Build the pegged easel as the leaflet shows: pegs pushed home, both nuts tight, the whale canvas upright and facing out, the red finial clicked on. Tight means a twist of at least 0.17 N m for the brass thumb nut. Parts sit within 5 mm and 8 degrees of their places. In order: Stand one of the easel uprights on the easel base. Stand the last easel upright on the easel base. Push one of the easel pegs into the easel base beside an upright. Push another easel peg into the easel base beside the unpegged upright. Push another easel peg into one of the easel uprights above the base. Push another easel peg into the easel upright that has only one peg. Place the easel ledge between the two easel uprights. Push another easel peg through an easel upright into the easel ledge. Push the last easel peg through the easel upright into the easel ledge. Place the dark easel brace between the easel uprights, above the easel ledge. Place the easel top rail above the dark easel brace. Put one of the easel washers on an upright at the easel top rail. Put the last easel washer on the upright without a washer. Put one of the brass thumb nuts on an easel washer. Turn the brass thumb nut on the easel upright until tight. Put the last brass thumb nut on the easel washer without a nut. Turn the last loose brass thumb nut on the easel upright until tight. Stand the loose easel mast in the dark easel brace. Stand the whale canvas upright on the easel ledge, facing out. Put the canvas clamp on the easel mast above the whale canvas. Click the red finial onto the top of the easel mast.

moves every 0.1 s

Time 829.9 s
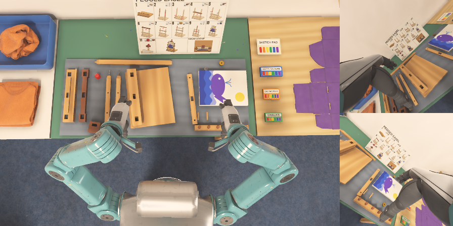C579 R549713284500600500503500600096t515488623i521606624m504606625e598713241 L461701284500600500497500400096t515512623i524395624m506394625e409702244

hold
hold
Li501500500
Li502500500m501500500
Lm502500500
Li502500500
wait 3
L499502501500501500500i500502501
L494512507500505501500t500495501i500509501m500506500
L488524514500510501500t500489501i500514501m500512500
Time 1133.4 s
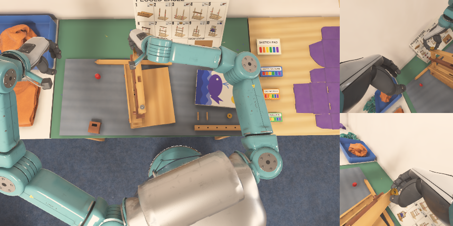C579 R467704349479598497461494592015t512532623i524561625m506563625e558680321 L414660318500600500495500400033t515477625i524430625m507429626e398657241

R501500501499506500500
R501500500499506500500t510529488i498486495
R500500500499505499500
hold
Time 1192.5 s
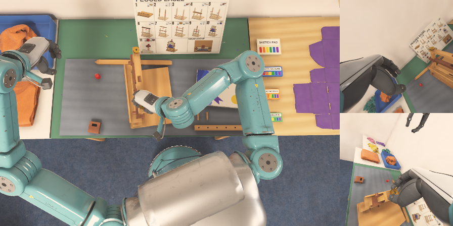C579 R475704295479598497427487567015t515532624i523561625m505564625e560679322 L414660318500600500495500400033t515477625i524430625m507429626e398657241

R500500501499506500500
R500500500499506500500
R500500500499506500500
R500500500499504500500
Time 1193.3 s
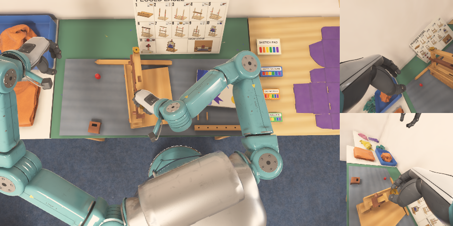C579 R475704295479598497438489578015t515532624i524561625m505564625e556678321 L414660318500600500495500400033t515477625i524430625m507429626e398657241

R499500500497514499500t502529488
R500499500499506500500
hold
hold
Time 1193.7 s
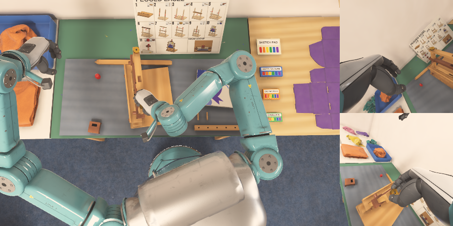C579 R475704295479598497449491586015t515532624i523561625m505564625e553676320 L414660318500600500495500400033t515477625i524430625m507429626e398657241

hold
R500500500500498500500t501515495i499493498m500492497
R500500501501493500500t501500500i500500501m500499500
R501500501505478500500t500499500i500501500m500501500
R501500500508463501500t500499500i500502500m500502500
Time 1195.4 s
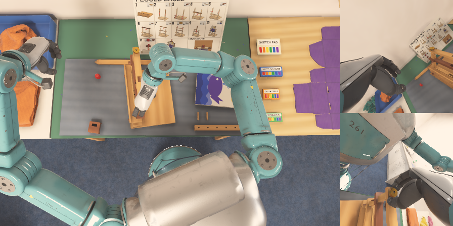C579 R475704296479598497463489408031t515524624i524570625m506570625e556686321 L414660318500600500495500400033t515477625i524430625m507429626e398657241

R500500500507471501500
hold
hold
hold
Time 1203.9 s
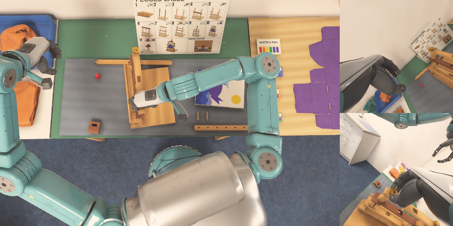C579 R475704295479598498402479496015t514533623i524563625m505563625e574682322 L414660318500600500495500400033t515477625i524430625m507429626e398657241

R500500500499505500500
R500500500498506500500
R500500500499505500500
hold
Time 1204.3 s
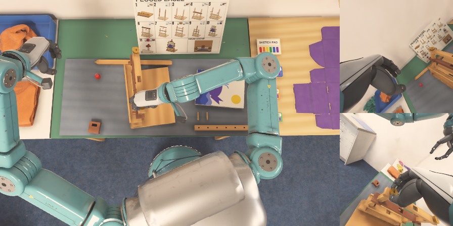C579 R475704295479598498402479503015t514533623i524563625m505563625e574681322 L414660318500600500495500400033t515477625i524430625m507429626e398657241

Rt512527488i496485494
hold
hold
R500500500499503500500
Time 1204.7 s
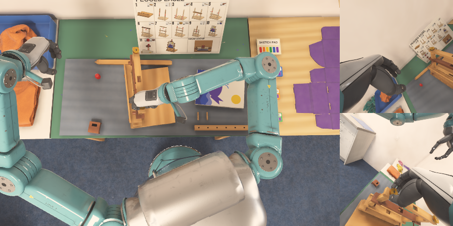C579 R475704295479598498402479503015t514533623i523564625m505563625e574681322 L414660318500600500495500400033t515477625i524430625m507429626e398657241

R500500500499505499500
R500500499499505499500
R500500498499505500500m500491496
R500500498499505500500
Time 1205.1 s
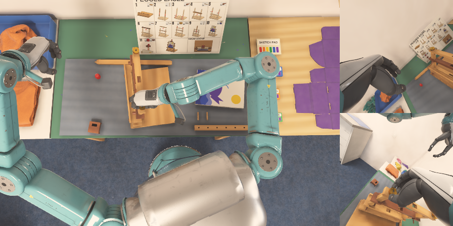C579 R475704296479598498403479509015t516532623i522565625m505560624e574681322 L414660319500600500495500400033t515477625i524430625m507429626e398657241

R500500498499505500500e498495500
R499500498498505500500
R500500498498505500500
R500500498499504500500
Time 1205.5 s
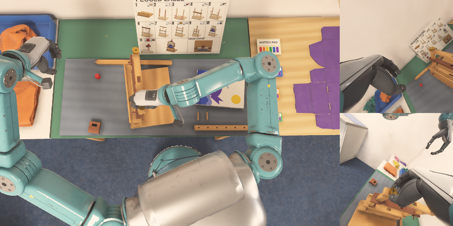C579 R475704296479598497403480516015t515533623i522565625m505560624e573680322 L414660318500600500495500400033t515477625i524430625m507429626e398657241

hold
hold
R500500499500499499500t508521492i499487496m500493497
R500500499501494500500t503507498i500495499m500498499
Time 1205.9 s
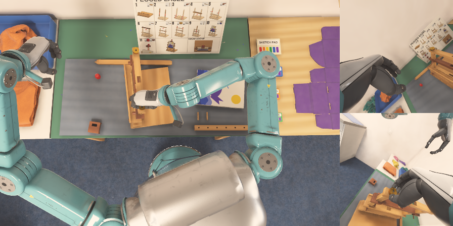C579 R475704296479598498404480517015t515533623i522565625m505560624e573680322 L414660319500600500495500400033t515477625i524430625m507429626e398657241

R500500498504481500500t500499500i500501500m500501500
R500501499507467501500t500499500i499501500m500501500
R500501499509459501500t500499500i499502500m500502500
R500500500508460501500t500498500i500502500m500503500
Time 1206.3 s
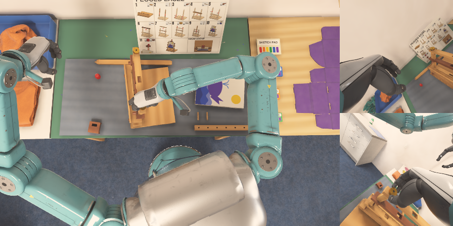C579 R475704295480598498405480475020t515530624i522567625m505562624e574682322 L414660319500600500495500400033t515477625i524430625m507429626e398657241

R500499500505474501500t500495500i500505500m500505500
R500500500502490501500t500494500i501504500m501506500
Rt500494501i501501500m501506501
Rt500498501m501503501
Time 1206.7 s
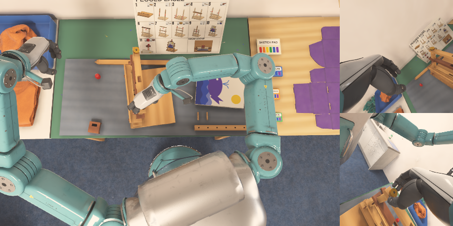C579 R475704295479598497414480453031t515524624i523571625m506569624e571684322 L414660318500600500495500400033t515477625i524430625m507429626e398657241

R500500500
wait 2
Rt500504500i500498500m500498500
R500500501t500506500i500492500m500492500
Ri500490500m500490500
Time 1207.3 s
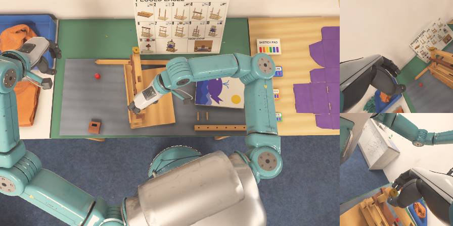C579 R475704295479598498414480453026t515527625i523567625m506568625e571684322 L414660318500600500495500400033t515477625i524430625m507429626e398657241

Rt500505500i500495500m500495500
Rt500501500i500499500m500499500
Rt501513496i499495498m500496498
Rt502524491i498488496m499490495
Rt504532487i498483494m499485493
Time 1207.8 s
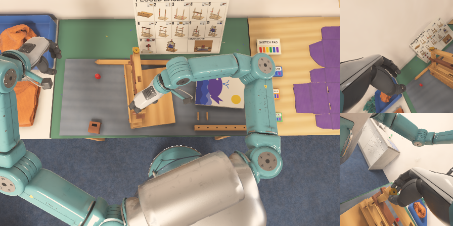C579 R475704296479598498414480453016t514531624i524564626m506562625e571684322 L414660318500600500495500400033t515477625i524430625m507429626e398657241

Rt504529488
R500500499500502500500t504523492i498485495m500489496
R500500499499504500500t503520493i497488496m500491497
R500500499499506500500
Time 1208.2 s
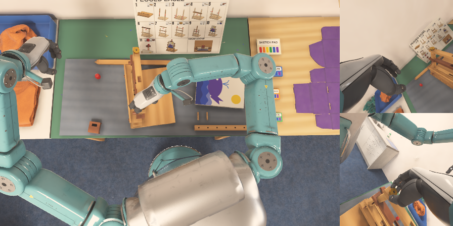C579 R475704296479598498412480457016t514531624i525562625m506562625e572684322 L414660318500600500495500400033t515477625i524430625m507429626e398657241

R500500500499506499500t504520493m500491496
R500500500499506499500
R500500500498506500500t505519493
R500500499498506500500t505519494m500492497
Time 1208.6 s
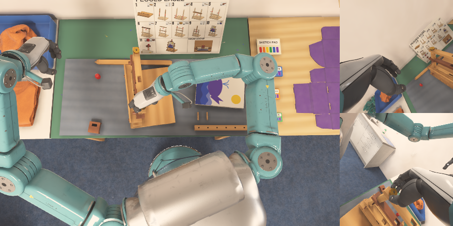C579 R475704296479598497409479465016t513531624i524562625m506562625e573683322 L414660318500600500495500400033t515477625i524430625m507429626e398657241

R501500499499506500500t506520493m500491496
R500500500499506500500i498489496
R500500500499505500500
R500500500499505500500t505522492i497488496m499490495
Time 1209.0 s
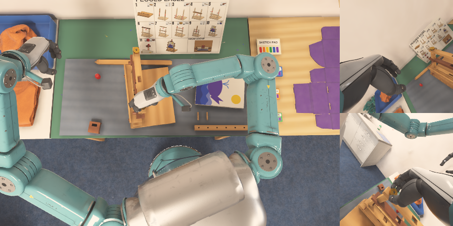C579 R475704295479598498406479472016t514531624i525562625m507562625e574682322 L414660318500600500495500400033t515477625i524430625m507429626e398657241

R500500500499506500500t506526490i497487495m499488494
R500500500499506500500t506529489i497485495m499486494
R500500500499506500500t507530487i497485494
R500500500499506499500i497485494m499486493
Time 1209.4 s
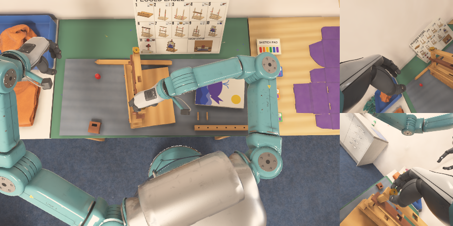C579 R475704295479598498404479481015t513531624i524561625m506562625e574682322 L414660318500600500495500400033t515477625i524430625m507429626e398657241

R500500501498506499500
R500500501498506500500t509528488
R500500501499506500500
R500499500500504500500
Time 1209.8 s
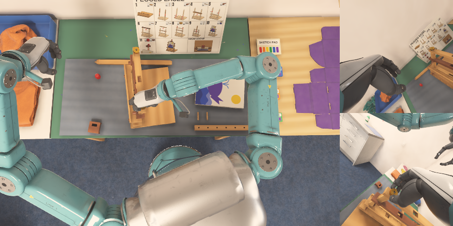C579 R475704295479598498403479489015t512532624i525561625m505562625e575681322 L414660318500600500495500400033t515477625i524430625m507429626e398657241

Rt510527489i497486495m500487494
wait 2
Rt510526490
Rm500487495
hold
Rt510525490
hold
Rt510524491i496487495m500488494
Rt510524491
hold
Rt505513497i499493498m499494498
Rt499500500i501500500m499500500
Rt499500500i501501500m500501500
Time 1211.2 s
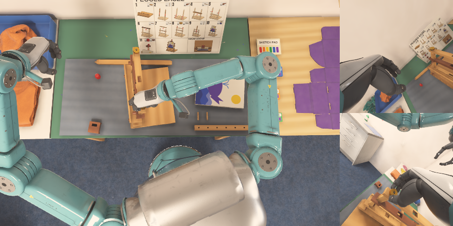C579 R475704295479598498403479489018t513529624i525562625m506563625e574681322 L414660318500600500495500400033t515477625i524430625m507429626e398657241

Rt500499499i500502500m500502500
Rt501499500i500502500m500502500
Rt501498500i500503500m500503500
Rt502493500i500508500m500507500
Rt502494500i499507500m500505500
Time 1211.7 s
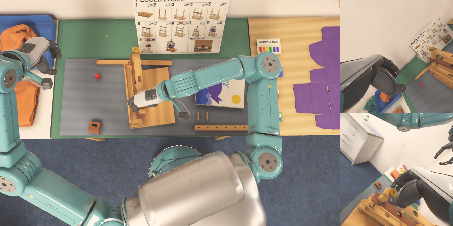C579 R475704295479598498403479489028t514525624i525568625m506569625e574681322 L414660318500600500495500400033t515477625i524430625m507429626e398657241

Rt501496500
Rt501499500i499501500m500501500
R502494501t500501500
R505482501
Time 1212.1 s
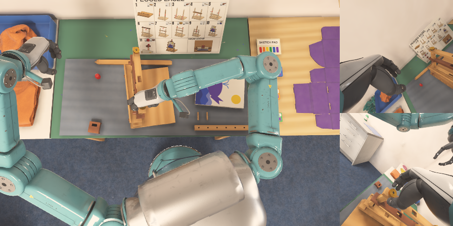C579 R475703295479598498403479489033t515523624i524571625m506571625e575681322 L414660318500600500495500400033t515477625i524430625m507429626e398657241

R513474507500497499500
R526474517501494499500
R536480526501491498500e531493495
R542487532501490498500
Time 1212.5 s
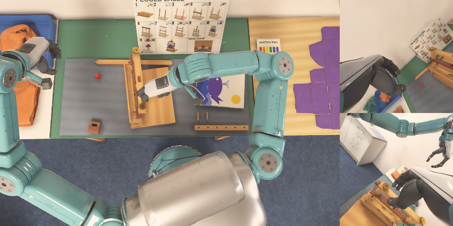C579 R487693303481598497404481480032t515523624i524571625m506571625e583677321 L414660318500600500495500400033t515477625i524430625m507429626e398657241

R544491535501490498500
R544495536501490498500
R544496536501490498500
R544497536501491498500
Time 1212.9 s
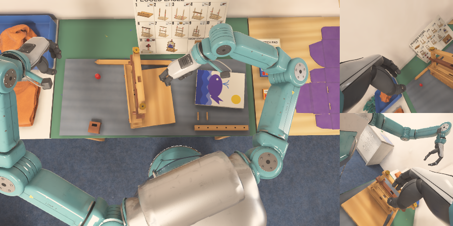C579 R506690318483599496407483466032t515524624i524571625m506571625e595679318 L414660318500600500495500400033t515477625i524430625m507429626e398657241

R540497533501492498500
R533497527501493498500
R523497518500495498500
R511499509
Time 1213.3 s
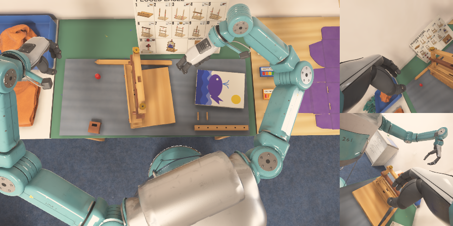C579 R517689327485599496410484459032t515524624i524571625m506571625e600680316 L414660318500600500495500400033t515477625i524430625m507429626e398657241

hold
hold
R499500500501500500500
B500500499
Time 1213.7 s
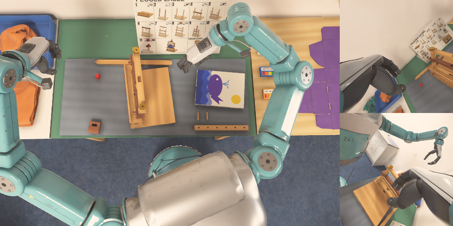C579 R518689328485599496410485458032t515524624i524571625m506571625e600680316 L414660318500600500495500400033t515477625i524430625m507429626e398657241

R500500500 B499503494
B497509484
B495516472
B493522460
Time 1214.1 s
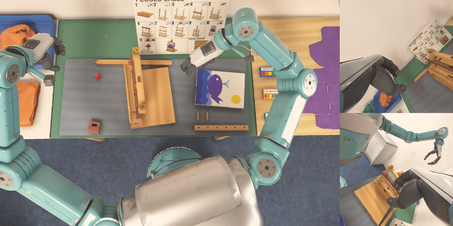C579 R521689325485599497408485464032t515524624i524571625m506571625e602680309 L417660322500600500489500401033t515477625i524430625m507429626e396657244

B491527450
B490532441
B489536434
B488539429
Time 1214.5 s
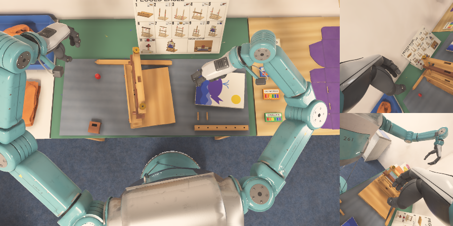C579 R531689313485599500403485482032t515524624i524571625m506571625e607680285 L428660329500600500471500404033t515477625i524430625m507429626e393657256

B488541425
B488543423
B488543422
B488542424
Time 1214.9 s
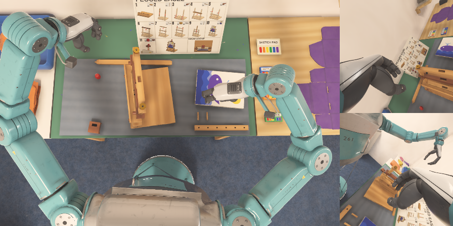C579 R538689298485599503401485502032t515524624i524571625m506571625e606680251 L440660335500600500452500412033t515477625i524430625m507429626e391657273

B488539428
B489536434
B490533440
B492528448
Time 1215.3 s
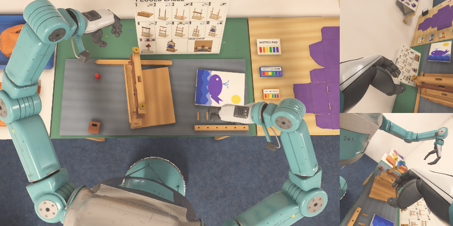C579 R542689281486599507404485524032t515524624i524571625m506571625e599680223 L455660339500600500434500425033t515477625i524430625m507429626e393657287

B493523458
B494517470
B496510481
hold
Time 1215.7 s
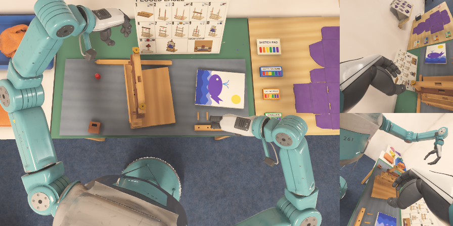C579 R542688274487599508406485532032t515524624i524571625m506571625e594680210 L460660339500600500428500431033t515477625i524430625m507429626e395657294

hold
hold
hold
hold
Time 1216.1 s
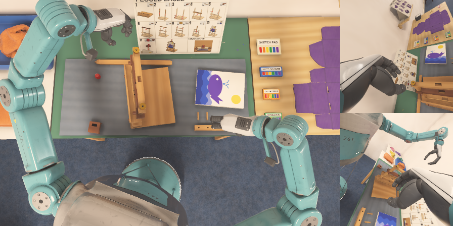C579 R543689275487599507406485531032t515524624i524571625m506571625e594680209 L461660339500600500428500431033t515477625i524430625m507429626e395657294

hold
hold
L493515504500497500500
L486531509500494500500
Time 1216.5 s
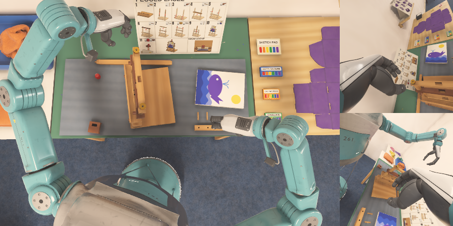C579 R543689275487599507406485531032t515524624i524571625m506571625e594680209 L459664340500600500430500429033t515477625i524430625m507429626e394658294

L480543513500492499500
L478548514500491499500
L477551514500491499500
L477551514500491500500
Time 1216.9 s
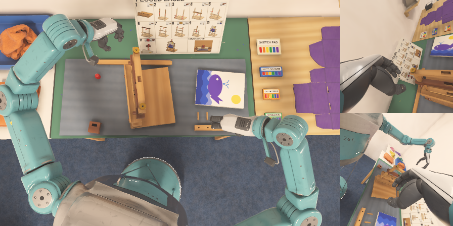C579 R543689275487599507406485532032t515524624i524571625m506571625e594680209 L450684346501600500439501420033t515477625i524430625m507429626e383670293

L477551514500490500500e476522491
L478552515500490500500e478519490
L478551515500490499500
L477551514500490500500
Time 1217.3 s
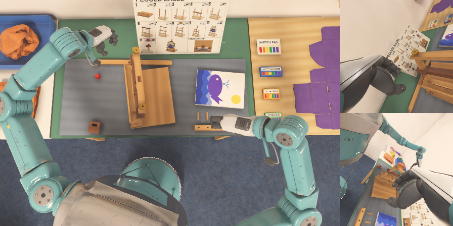C579 R543689275487599507406485532032t515524624i524571625m506571625e594680209 L441705352501600500452501412033t515477625i524430625m507429626e374679290

L477551514500489500500
L477551515500489500500
L478552515500489500500
L478552514500490500500
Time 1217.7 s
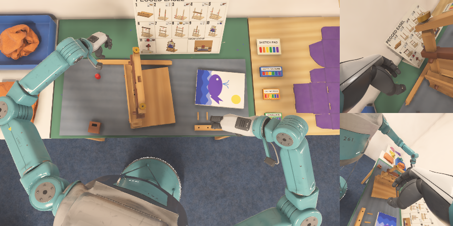C579 R543689275487599507406485532032t515524624i524571625m506571625e594680209 L431727358501600500466500406033t515477625i524430625m507429626e370687286

L479551514500490500500
L478551514500489500500e500513498
L479552514500488500500
L480552514500488501500
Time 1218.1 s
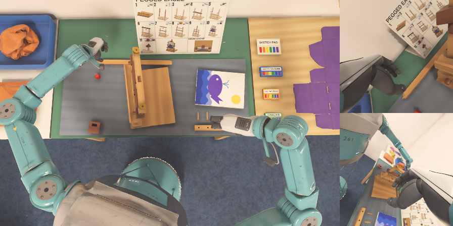C579 R542689275487599507406485532032t515524624i524571625m506571625e594680209 L422749364501600500482500402033t515477625i524430625m507429626e369693285

L481553514500489501500
L482552513501489501500
L486545510501490500500
L491535507501492500500
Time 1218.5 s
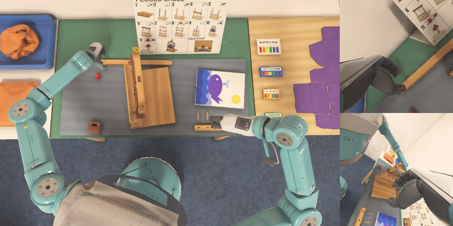C579 R542689275487599507406485532032t515524624i524571625m506571625e594680209 L415769369501600500496500400033t515477625i524430625m507429626e374702286

L495520504500495500500
hold
hold
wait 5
L501499501
